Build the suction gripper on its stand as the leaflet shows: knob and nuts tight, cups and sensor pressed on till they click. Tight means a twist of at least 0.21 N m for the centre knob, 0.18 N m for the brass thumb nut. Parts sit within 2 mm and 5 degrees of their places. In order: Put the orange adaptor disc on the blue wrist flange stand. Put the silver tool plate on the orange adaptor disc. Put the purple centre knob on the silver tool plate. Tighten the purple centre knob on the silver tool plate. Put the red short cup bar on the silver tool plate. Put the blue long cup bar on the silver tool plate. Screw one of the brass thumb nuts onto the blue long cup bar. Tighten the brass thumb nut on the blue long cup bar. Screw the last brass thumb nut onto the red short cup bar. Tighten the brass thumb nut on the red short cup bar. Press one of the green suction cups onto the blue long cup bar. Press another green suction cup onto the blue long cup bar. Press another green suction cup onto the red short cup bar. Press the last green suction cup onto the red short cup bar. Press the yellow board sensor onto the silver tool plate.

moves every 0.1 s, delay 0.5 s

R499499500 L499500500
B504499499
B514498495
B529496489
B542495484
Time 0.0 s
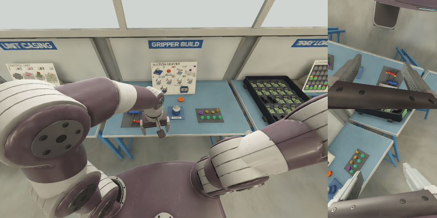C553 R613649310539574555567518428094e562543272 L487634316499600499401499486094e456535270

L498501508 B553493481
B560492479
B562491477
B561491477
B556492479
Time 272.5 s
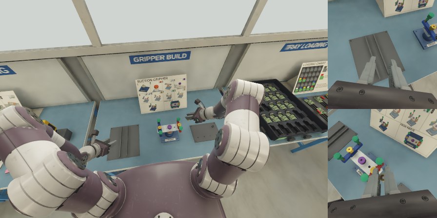C553 R534675363443575535553499585014e557570313 L420678322524575562593500464032e408565284

R495525498501499500500
R500522499
R501518499
R501514499500500500500
R501510499
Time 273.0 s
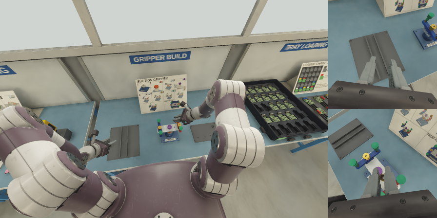C553 R515679360438574525537500593014e547572317 L420678322524575562593500464032e409565284

R500505499
hold
hold
hold
R501499499
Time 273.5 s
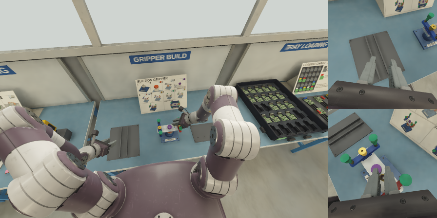C553 R514689360437574525537500593014e547581321 L420678322524575562593500464032e408565283

R501500499
R501502499
R501503498
R501503498
R501503498
R501504499
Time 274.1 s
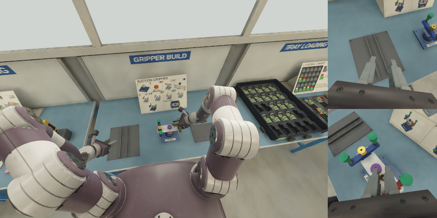C553 R514690360437574525537500593014e547582321 L420678322524575562593500464032e408565283

R501505499
R501505499
R500505499
R500505499
R501505499
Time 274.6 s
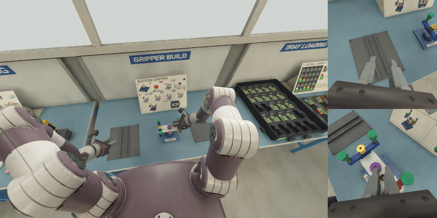C553 R514692359437574525537500593014e547584322 L420678322524575562593500464032e408565283

R501499499
hold
hold
hold
hold
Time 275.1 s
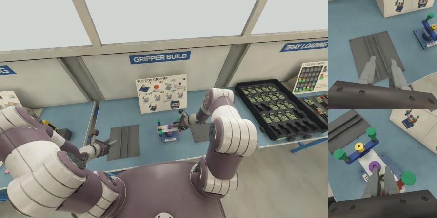C553 R514695360437574525537500593014e547586323 L420678322524575562593500464032e409565284

hold
R501500499
R501502499
R501504499
R501506499
R501500500500500500500
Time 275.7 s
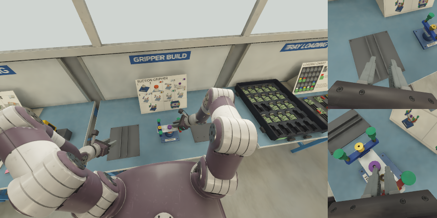C553 R514695359437574525537500593014e547586322 L420678322524575562593500464032e408565283

hold
R501499500
hold
hold
hold
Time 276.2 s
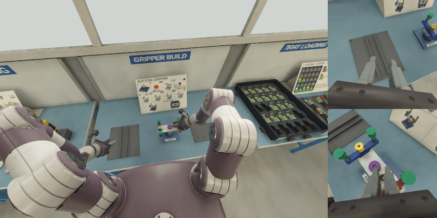C553 R515695360437573525537500593014e548587323 L420678322524575562593500464032e409565284

R501499499500500499500
R501498499
R501497499
hold
hold
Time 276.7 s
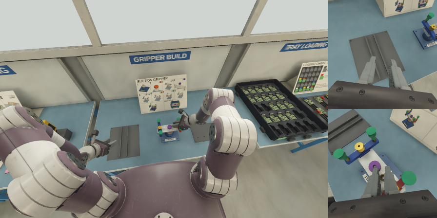C553 R514695360437574525537500593014e548587323 L420678322524575562593500464032e409565284

hold
R500499499
hold
hold
hold
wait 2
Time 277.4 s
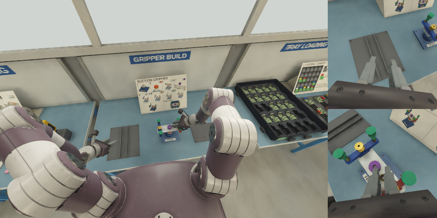C553 R514695359438574524537500593014e547586322 L420678322524575562593500464032e408565283

hold
hold
R500499499500500500510
R500499499500500500508
hold
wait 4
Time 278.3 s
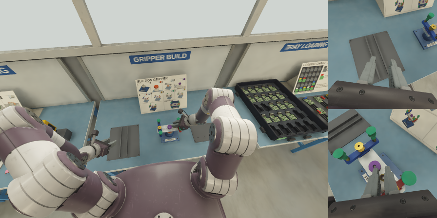C553 R514695359438574524537500593014e547586323 L420678322524575562593500464032e408565283

hold
R501500499
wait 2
R501497499
R501490499
R502480498
R508472496
R516469493
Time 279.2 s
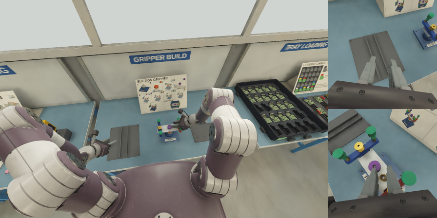C553 R514695359438574524537500593022e547586323 L420678322524575562593500464032e408565283

R526468489
R535470486
R541472484
R541474484
R537477484500500500500
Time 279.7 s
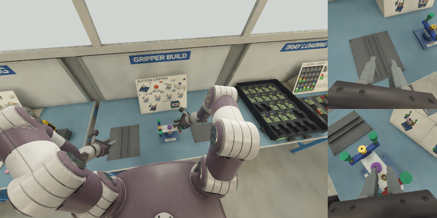C553 R516688359438574525537500593022e548580320 L420678322524575562593500464032e409565283

R532480486
R525484489
R518488492
R510493496
hold
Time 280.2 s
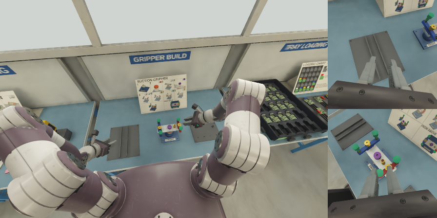C553 R533673352438574525537500593022e557567311 L420678322524575562593500464032e408565284

hold
R500500499
hold
hold
hold
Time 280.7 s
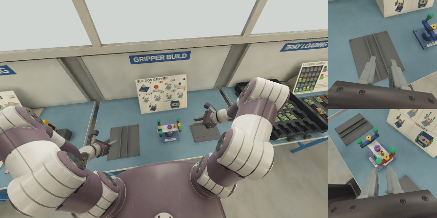C553 R545666347438574525537500593022e563562305 L420678322524575562593500464032e408565284

hold
hold
hold
R500499499
hold
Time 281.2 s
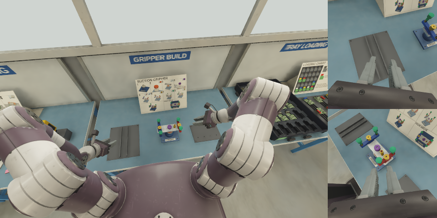C553 R545666347438574525537500593022e563562305 L420678322524575562593500464032e408565284

hold
hold
hold
hold
hold
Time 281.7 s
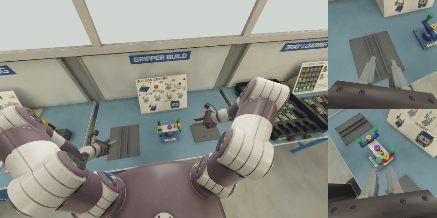C553 R545666347438574525537500593022e563562305 L420678322524575562593500464032e408565283

done
